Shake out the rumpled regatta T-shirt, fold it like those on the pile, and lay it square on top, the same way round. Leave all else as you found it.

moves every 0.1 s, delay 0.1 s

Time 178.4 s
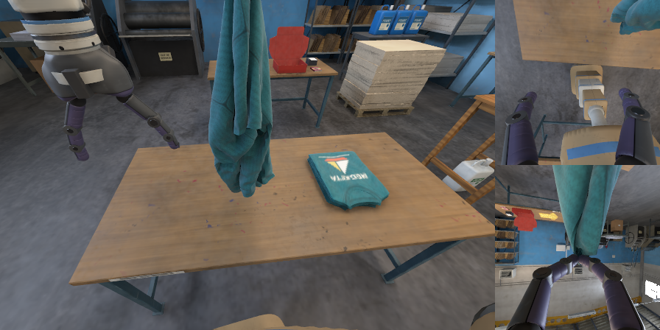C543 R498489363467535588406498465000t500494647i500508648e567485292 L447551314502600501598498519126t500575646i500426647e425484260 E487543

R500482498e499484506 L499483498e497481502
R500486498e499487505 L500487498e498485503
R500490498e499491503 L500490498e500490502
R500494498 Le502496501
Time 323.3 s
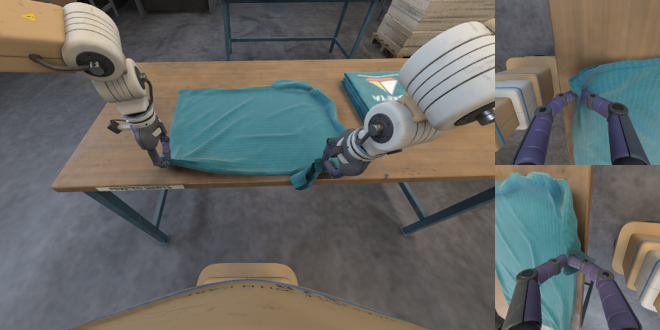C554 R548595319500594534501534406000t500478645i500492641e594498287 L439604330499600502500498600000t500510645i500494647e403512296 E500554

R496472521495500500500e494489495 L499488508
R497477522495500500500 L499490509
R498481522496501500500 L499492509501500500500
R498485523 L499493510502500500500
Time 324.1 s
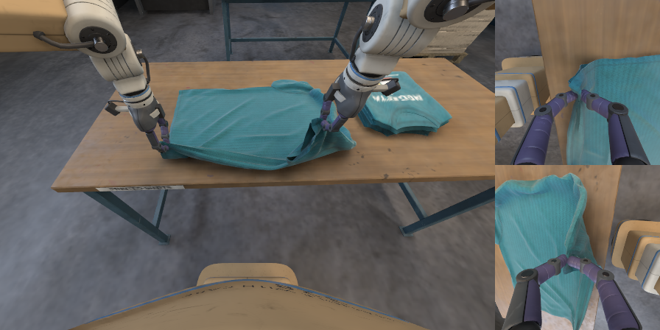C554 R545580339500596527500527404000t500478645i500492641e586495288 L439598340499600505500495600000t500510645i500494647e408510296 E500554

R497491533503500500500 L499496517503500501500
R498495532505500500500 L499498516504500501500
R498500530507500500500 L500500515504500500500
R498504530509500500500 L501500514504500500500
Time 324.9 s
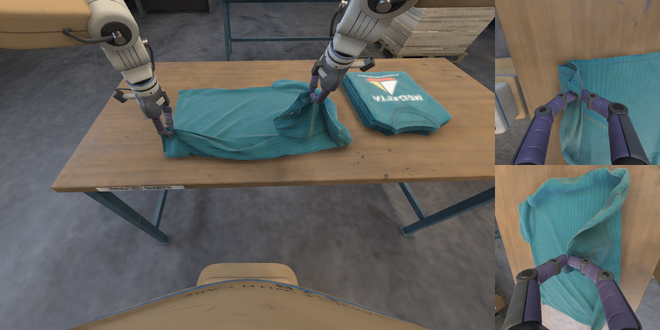C554 R544581367500590543500543410000t500478645i500492641e577503294 L438599354499599514500486599000t500510645i500494647e413513299 E500554

R500515523510500500500 L500508511504500500500
R500515520509500501500 L501506510504500500500
R500512514506500501500e500520509 L501503506
R501506507i500477483e501515506 L501501502
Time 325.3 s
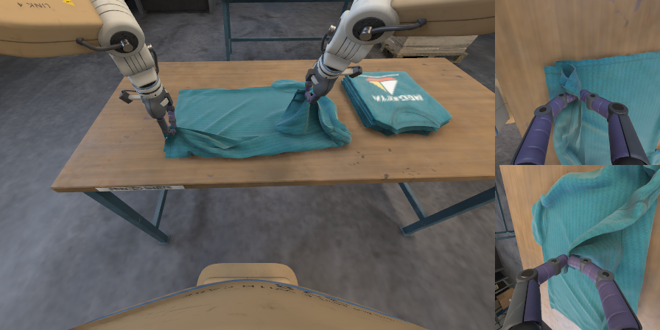C554 R544588377499584553501553416000t500478645i500492641e577509297 L439602359499598519500481598000t500510645i500494647e415516300 E500554

R501501501502500500500
R500499498
hold
hold
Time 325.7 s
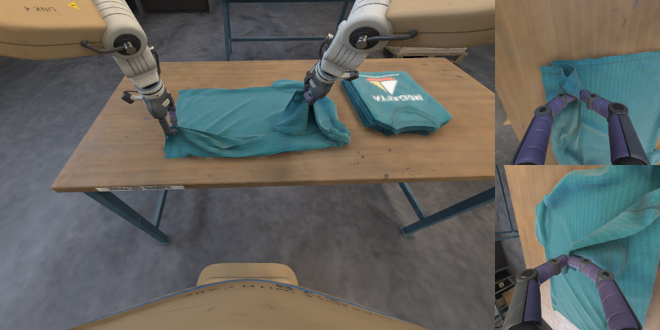C554 R544589378500583555500555417000t500478645i500492641e577511298 L439602359499598519500481598000t500510645i500494647e415516300 E500554

hold
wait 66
R501502504502500500500e499510504 L498499501501500500500
R503505510503500500500e500517506 L496500506502500500500
R505511516505500500500 L495501510503500500500
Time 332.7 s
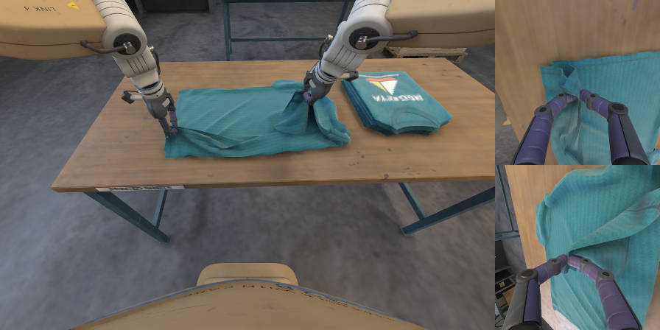C554 R544590380499583556500556417000t500478645i500492641e578514299 L438603360499598520500480598000t500510645i500494647e415516300 E500554

R506514519507500500500 L496502512504500500500
R505515519508500500500 L496504512504500501500
R504516518508500500500e501528506 L496506511504500501500
R504517516507500500500e498528507 L497506510504500500500
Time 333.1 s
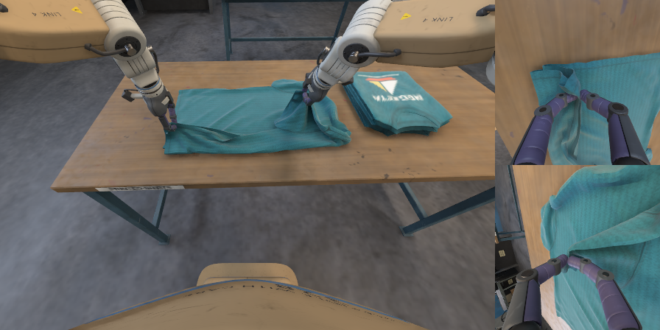C554 R546596388499577564501564423000t500478645i500492641e578522301 L436604366498597525501475597000t500510645i500494647e416519301 E500554

R504519516507500501500 L499507510505500500500
R502518516507500501500 L499508509505500500500
R502519516507500500500 L500509508504500500500
R502516512506500500500 L499508506503500500500
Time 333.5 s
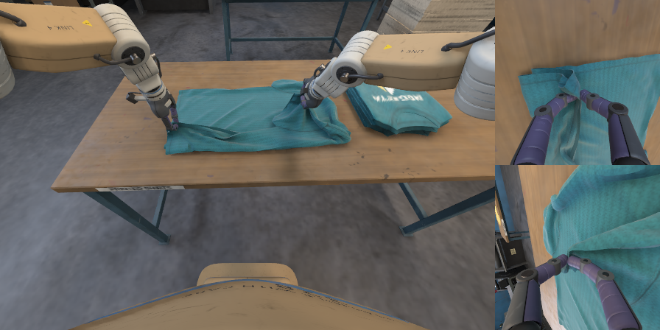C554 R548604396499571570500570429000t500478645i500492641e576532303 L436608371498595530501470595000t500510645i500494647e416523302 E500554

R502512507504500500500 L499506504503500500500
R501507503 L499503501
hold
R500498498501500500500
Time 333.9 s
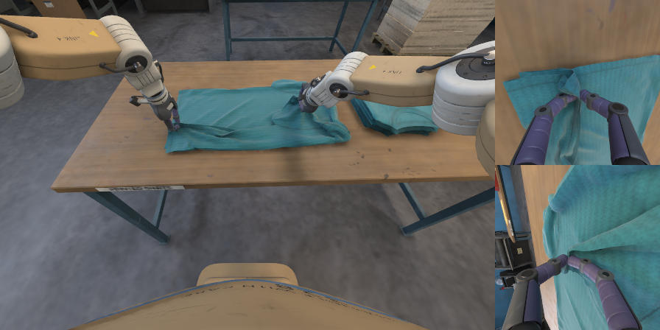C554 R548609399499568573500573432000t500478645i500492642e575536303 L436611373498594533500467594000t500510645i500494647e416524302 E500554

hold
hold
hold
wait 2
R501498497
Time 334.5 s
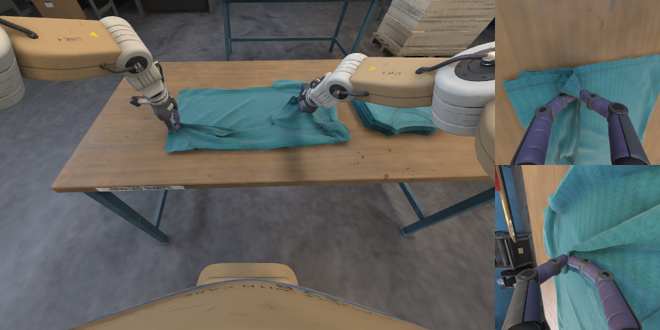C554 R548609399499568573500573432000t500478645i500492642e575536303 L436611373498594533500467594000t500510645i500494647e416524302 E500554

hold
hold
hold
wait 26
R499492495499500500500 L500494495
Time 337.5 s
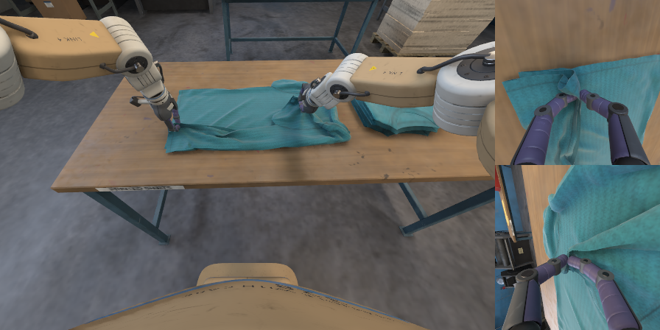C554 R548609399499568573500573432000t500478645i500492641e575536303 L436611373498594533500467594000t500510645i500494647e416524302 E500554

R498485492498500500500 L499490493499500500500
R498478487497500500500 L499487491498500500500
R499477484496500500500 L499487489497500500500
R500477483495500500500 L499488489497500500500
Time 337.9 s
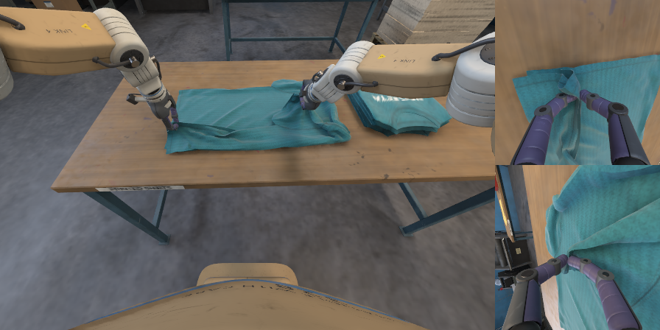C554 R547602395499571571500571429000t500478645i500492642e578529302 L436607370498595531501469595000t500510645i500494647e415521301 E500554

R502479483495500500500 L499490490497500500500
R502480481495500500500 L499492491
R501482479495500500500 L498494491498500500500
R500484476494500500500 L498497492498499500500
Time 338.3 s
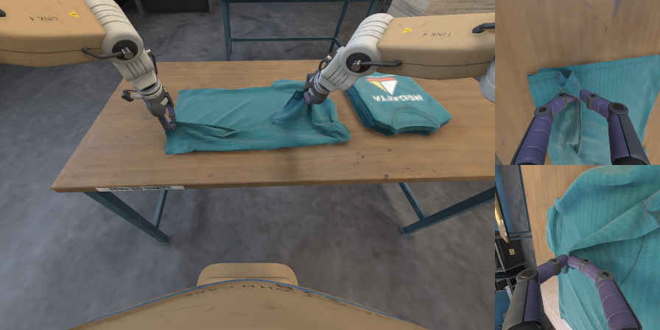C554 R548594387499575566500566425000t500478645i500492642e582521300 L435604367498596528501472596000t500510645i500494647e413518300 E500554

R499486474494500500500 L498500493498499500500
R500489474494500500500e503485495 L499503494
R500492476494500500500 L499505495
R500497484497500500500 L499506496501500500500
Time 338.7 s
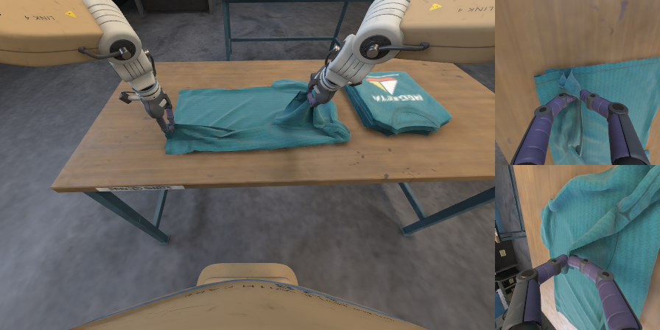C554 R548590377499580560500560420000t500478645i500492642e585515297 L434605365498596526500474597000t500510645i500494647e412519300 E500554

R500502493501500500500 L500506497
R499508500503500500500 L500506499502500500500
R500513502504500500500 L500506500503500500500
R499519505504500500500 L500507501
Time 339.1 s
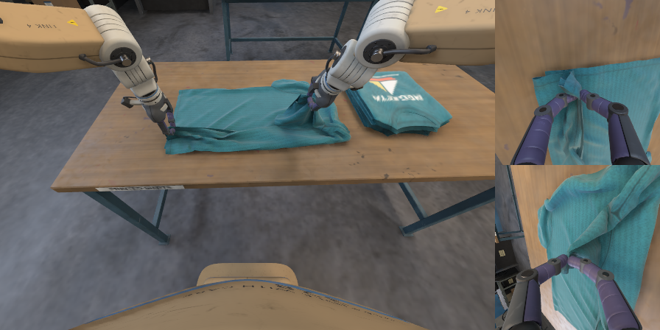C554 R547593377499578562500562422000t500478645i500492642e586517298 L434608365498596529500471596000t500510645i500494647e411520300 E500554

R500522508504500500500 L500507502502500500500
R500528514505500500500 L500507504503501500500
R500532518505500500500i500476482 L500507504503500500500
R501531519504500500500 L500506504502500500500
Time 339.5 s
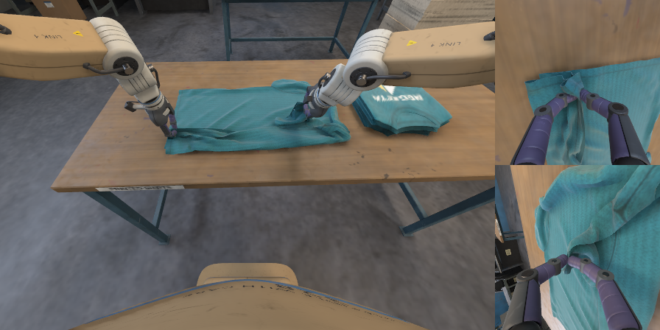C554 R547605383499575567500567425000t500478645i500492642e584526301 L434612367498595532500468595000t500510645i500494647e411523301 E500554

R501523516503500500500t500523490 L500504504
R500513509 L500502502501500500500
R500503502502499500500
hold
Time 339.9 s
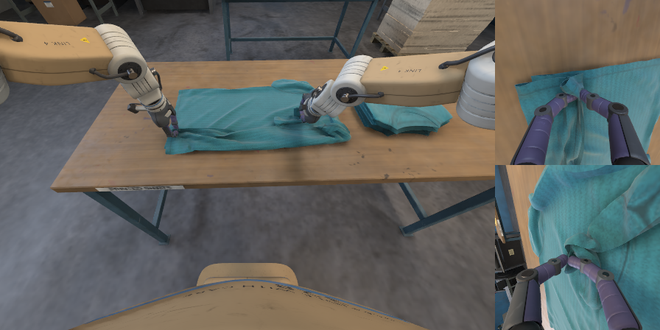C554 R548612387499573569500569427000t500478645i500492642e581532302 L434613368498594533500467594000t500510645i500494647e411524301 E500554

hold
hold
hold
R499491497498500500500 L500495496499500500500
R499483493496500500500 L499490494498500500500
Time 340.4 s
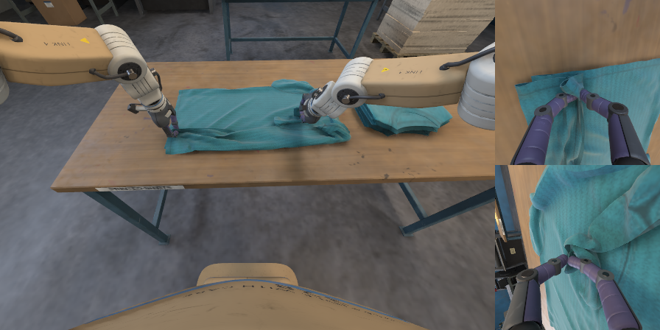C554 R548611387499573568501568427000t500478645i500492642e582531302 L434613368498595532500468595000t500510645i500494647e411524301 E500554

R498474488495500500500 L499485492497500500500
R499470484494501500500 L499483491496500500500
R499469481493501500500 L500484489495500499500
R499471479492500500500 L500485488494500499500
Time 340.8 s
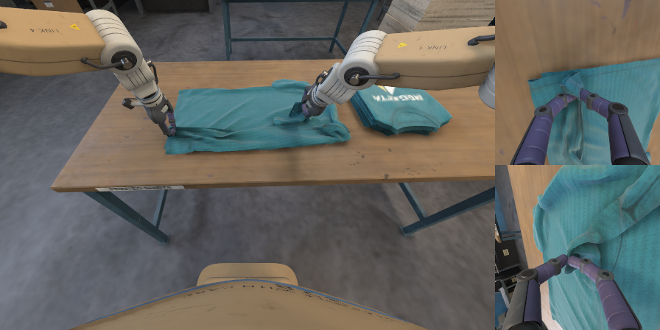C554 R547600381499578562500562422000t500478645i500492642e584523300 L434607365499596527500473596000t500510645i500494647e411520300 E500554

R499475478492500500500 L499487488494500500500
R499477477491500500500e497479495 L499487488495500500500
R500480476491500500500 L498488487496500500500
R499481476491500499500 L498490486496500500500
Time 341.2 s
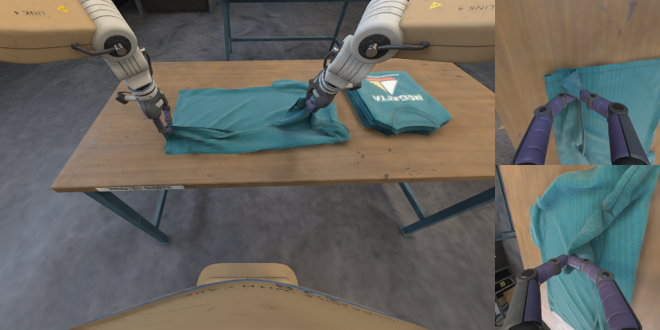C554 R546591372499585553500553415000t500478645i500492642e585514297 L434603360499598520500480598000t500510645i500494647e411516299 E500554

R500482475490500499500 L499491486496500500500
R500483472490500500500 L498491485496500500500
R502485470490501500500 L498492484496500500500
R502486470490500499500 L499492482496500500500
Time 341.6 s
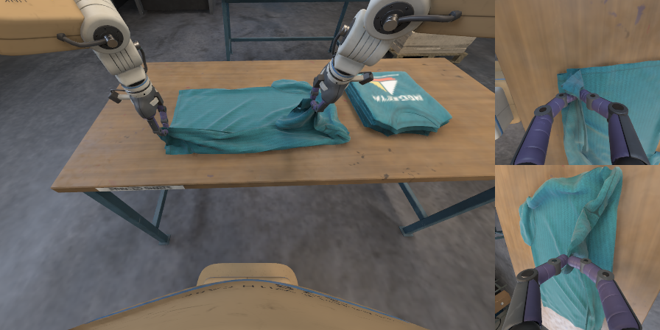C554 R547585361499591542500542409000t500478645i500492642e586508295 L433600355499599515500485599000t500510645i500494647e409514298 E500554

R501488469490500499500 L499493482496500500500
R501489468490500500500 L499494482496500500500
R502492471491500500500e501489494 L499496485497500500500
R504495477493500500500e499487493 L499497488498500500500
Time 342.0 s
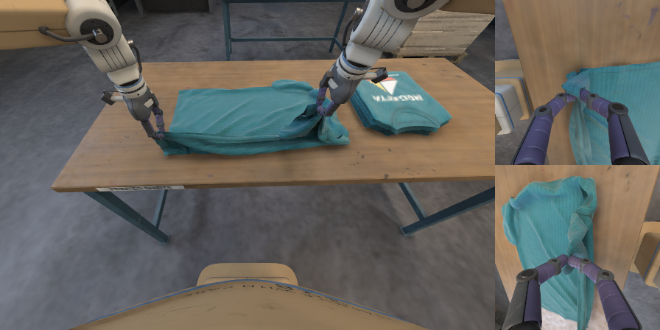C554 R547581349499595530500530405000t500478645i500492642e588503292 L433598348499599511500489599000t500510645i500494647e406512296 E500554

R503497487 L499498493
R501498494
hold
hold
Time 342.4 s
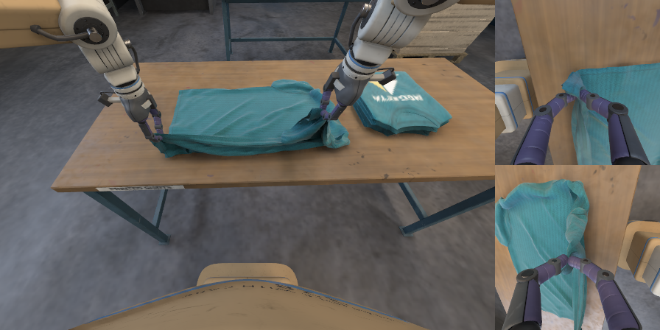C554 R548581345499596527500527404000t500478645i500492642e588501290 L432597347499600510500490600000t500510645i500494647e405511296 E500554

R500499499
hold
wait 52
R504502488499500500500 L501499496
R507506477497500499500 L501499494
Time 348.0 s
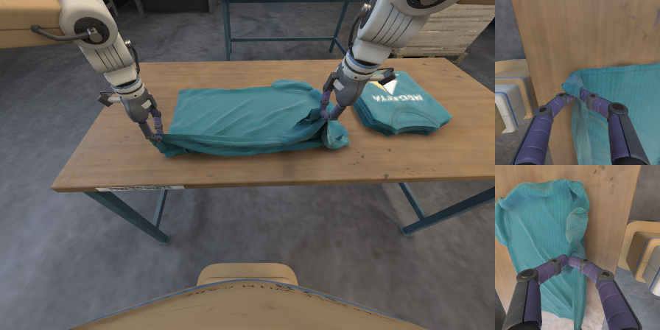C554 R548581345499596527501527404000t500478645i500492642e589501290 L432597346499600509500491600000t500510645i500494647e405511296 E500554

R508508471496500499500 L501498494
R507508471496500500500 L501499494
R507507480497500500500
R506507493499500500500 L501500499
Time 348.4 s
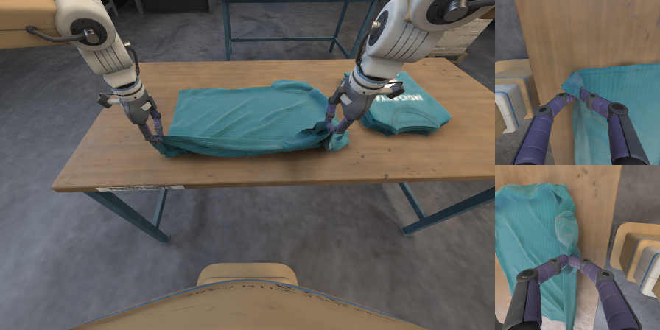C554 R551584334500597523501523403000t500478645i500492642e595502288 L433598345499600510500490600000t500510645i500494647e404511295 E500554

R503506507503500500500 L500501503501500500500
R501505517506500500500 L499501506502500500500
R499505526508500500500 L499500509503500500500
R497505532509500500500 L499500511
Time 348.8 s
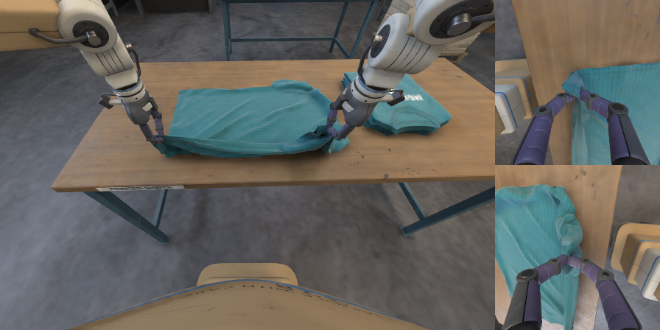C554 R552587338500596527501527404000t500478645i500492642e594504290 L433598347499599511500489599000t500510645i500494647e405512296 E500554

R496504536509500500500 L500500512502500500500
R495502537509500500500 L500501513503500500500
R496503535509500500500 L500502512503500501500
R498506533509500500500e489510508 L500503512503500501500
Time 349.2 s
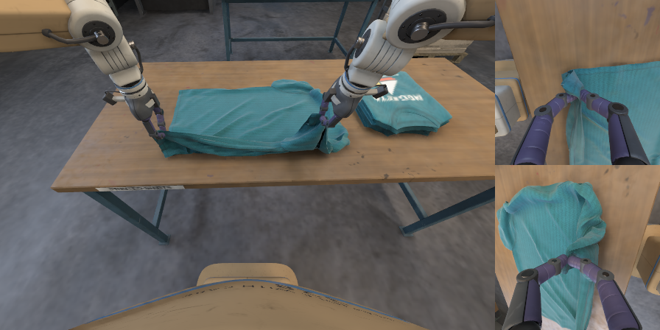C554 R550589354500592538501538408000t500478645i500492642e590509294 L433599353499599514500486599000t500510645i500494647e408514297 E500554

R499508530510500501500e491511508 L500504512504500500500
R499509528510500501500 L500506512505500500500
R499511527510500500500 L500507512505500500500
R501514526509500500500 L501509512505500500500
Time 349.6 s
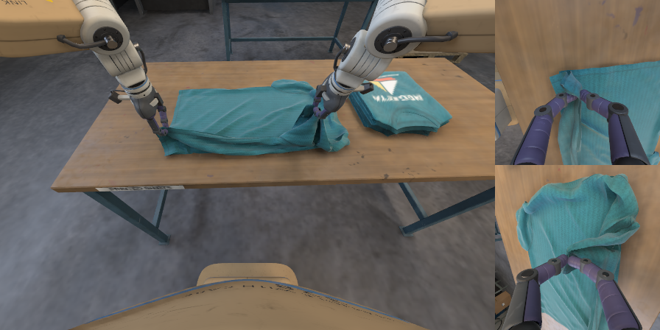C554 R550594367500587549500549413000t500478645i500492642e587513297 L433602358498598519500481598000t500510645i500494647e409516299 E500554

R501516525509500500500 L501510512505500500500
R500517524510500501500 L501511512505500500500
R499517524509499501500 L501510511504500500500
R500517524509500500500 L500510511504500500500
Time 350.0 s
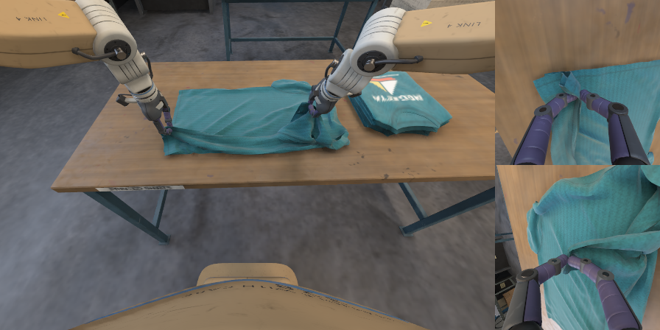C554 R550601379500581559500559419000t500478645i500492642e585521300 L433606364498597525500475597000t500510645i500494647e411520300 E500554

R501518523508500500500 L500511510504500500500
R501519521508500500500 L501512509505500500500
R501516518507500501500 L501510506
R500513513505500501500e494523503 L500507504503500500500
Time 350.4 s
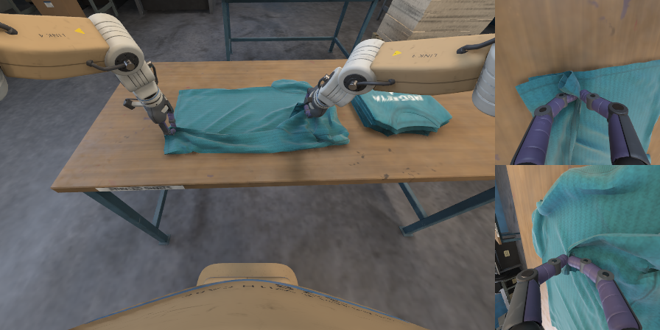C554 R551609389500574567500567426000t500478645i500492642e581531302 L433612369498595531500469595000t500510645i500494647e412525301 E500554

R500506506503499500500e498517501 L500503501
Re498509501 L500500499
hold
R500501498
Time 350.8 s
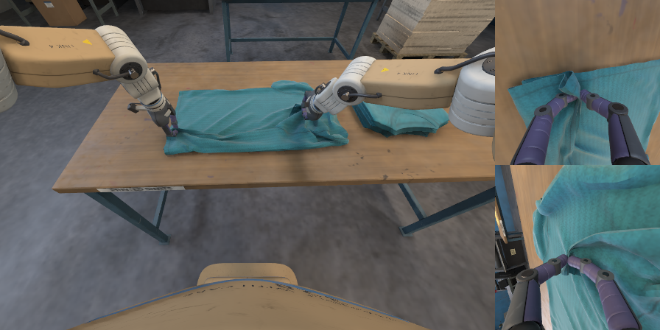C554 R551612392499572569501569428000t500478645i500492642e581534302 L433614370498595532500468595000t500510645i500494647e412526301 E500554

hold
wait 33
Rt500521491i500478484 Lt500477488i500533478
Rt500513495i500495495 Lt500488494i500518489
Rt500501499i500521503 Lt500505499i500495497
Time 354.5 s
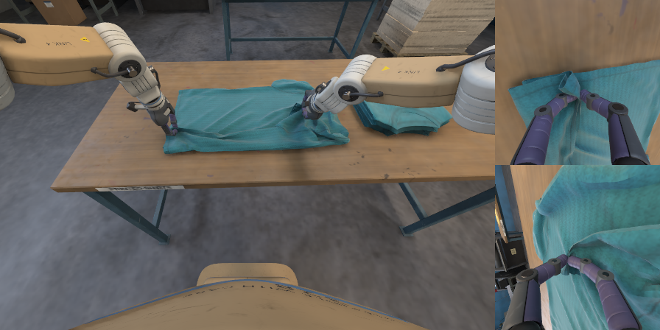C554 R551612392499572569501569428000t500478645i500493642e581534302 L433613370498595532500468595000t500510645i500494647e412525301 E500554

Rt500496501i500532505 Lt500513501i500483500
Rt500493502i500534505 Lt500515501i500482500
Rt500494502i500521503
Ri500508500 Lt500504500i500494500
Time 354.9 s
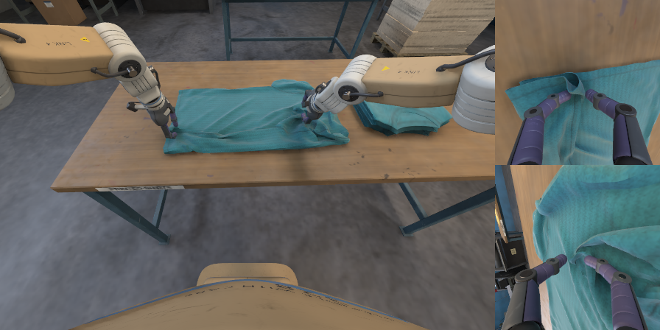C554 R551612392499572569501569428035t500474646i500525647e581534302 L433613370498595532500468595029t500524646i500478646e412525301 E500554

Lt500500501
Lt500499500
Li500501500
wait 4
R499498506 L500499505
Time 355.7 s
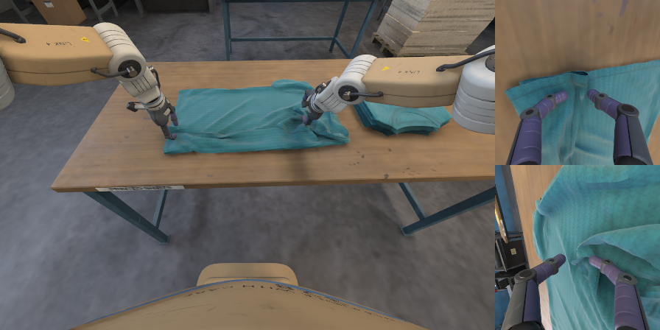C554 R551612392499572569501569428036t500473646i500526646e581534302 L433613370498595532500468595030t500523646i500477646e412525301 E500554

R497498513 L499498512
R497495513 L498497514
R498491508i500500501 L497493511
R501481504 L497483506
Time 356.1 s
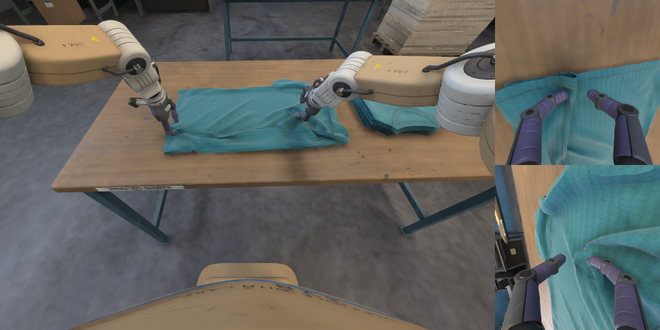C554 R550610397499572569501569428036t500473646i500526646e576535303 L433612375499595532500468595030t500523646i500477646e418527302 E500554

R503473501 L498475502
R503470498501499499500 L499473499
R502474497500496496500 L499477498
R502478498500493493500 L499481498498500500500
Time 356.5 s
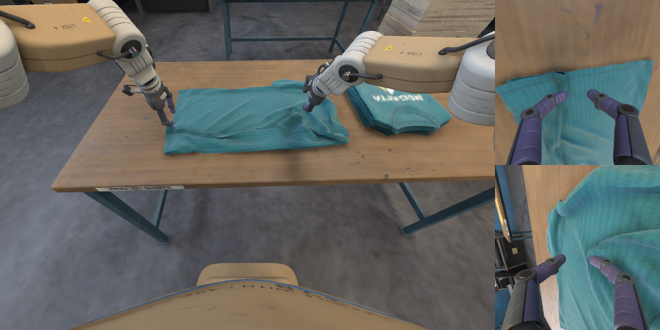C554 R550600398499572570504570428036t500473646i500526647e578529302 L432603377498595532500468595030t500524646i500477646e418522302 E500554

R502481498499490491500 L499483498
R503483496499489490500 L499484497498500500500
R503483495500489489500 L499484495498500500500
R504483494500489489500e502492498 L500484494498500500500
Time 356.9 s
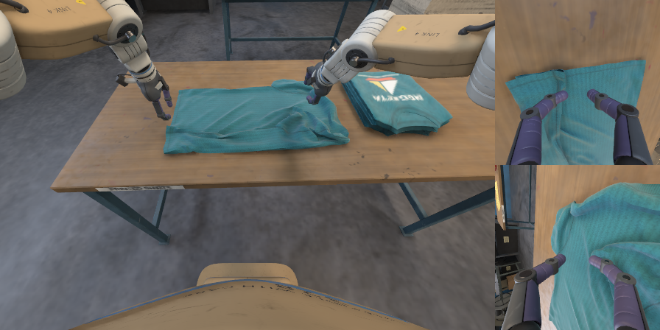C554 R551593397499572569524567430036t500473646i500526647e578523301 L432596377499595530500470595030t500524646i500477646e421520301 E500554

R504485493499489489500 L500486493498500500500
R504487493499489489500 L499487493498500500500
R504488492499489490500 L499488492498500501500e511501501
R504488491499488490500e506494497 L500489491498500500500
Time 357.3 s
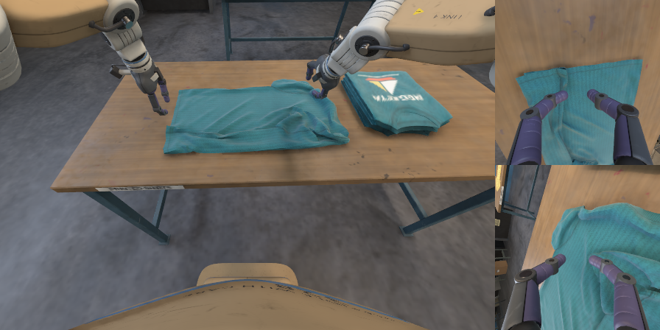C554 R553588395499573568545561435036t500473646i500526647e581518300 L431591375498596527501473596030t500524646i500477646e423517301 E500554

R505489491500489489500e506497498 L501491490498500500500
R504492490500489489500 L501493489498500500500
R503493490499489490500 L501494488498500500500
R504495491499491492500 L500496490498500500500
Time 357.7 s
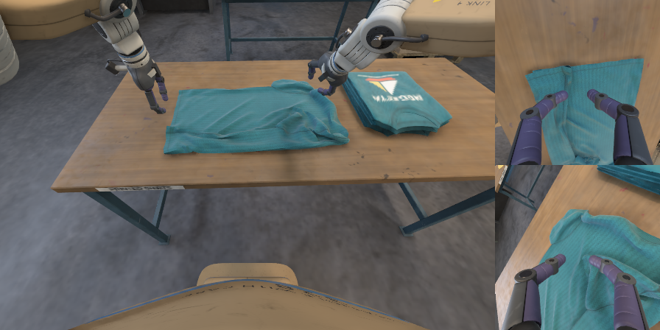C554 R555584391499574568564552444036t500473646i500526647e584515298 L432588372498597525501476597030t500524646i500477646e422515300 E500554

R503497492500493493500 L500498492
R502497494500496496500 L500500494
R501498497
hold
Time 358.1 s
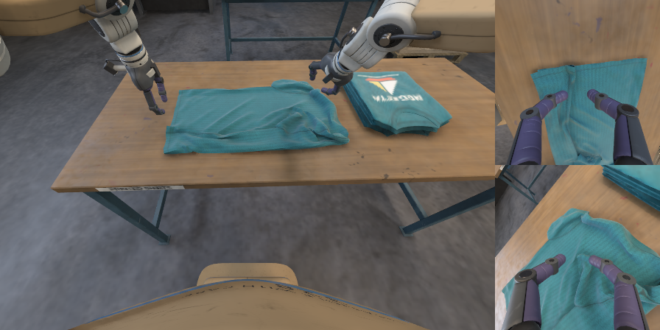C554 R556584390499574567571548448036t500473646i500526647e585513297 L432588370498597523501477597030t500524646i500477646e422515300 E500554

L500499497
hold
hold
L500499496
hold
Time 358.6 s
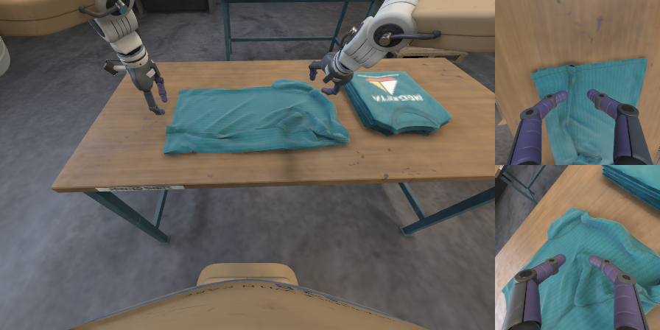C554 R556584390499574567571548448036t500473646i500526647e585513297 L432588370498597523501477597030t500524646i500477646e422515300 E500554

L499499496
hold
hold
hold
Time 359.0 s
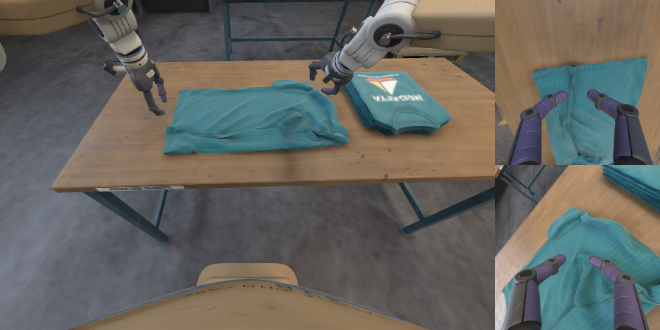C554 R556584390499574567571548448036t500473646i500526647e585513297 L432588370498597523501477597030t500524646i500477646e421514300 E500554

B501500500
B505500499
B511501499
B516501499
B522502498
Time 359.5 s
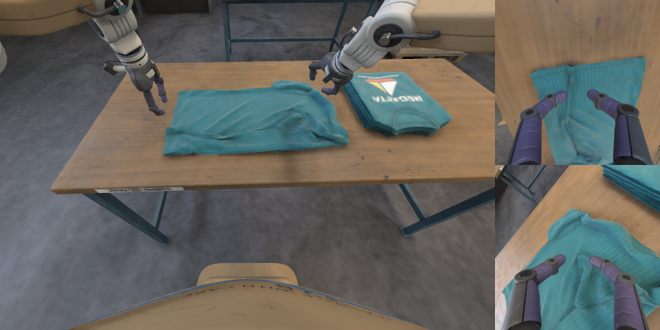C554 R556584390499574567571548448036t500473646i500526647e585514299 L432588370498597523501477597030t500524646i500477646e421515302 E500554

B527502497
B531502497
B534502496
B538503496
